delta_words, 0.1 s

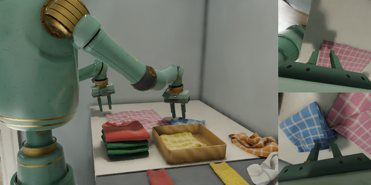R 190 387 1133, 15 99 8, -89 10 44, 37. L -168 379 1225, 11 99 9, 93 -14 33, 36. Base. Camera 1222, 0 24 97, 100 -1 0

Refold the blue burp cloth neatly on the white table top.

R down 7 L right 0 B500500500
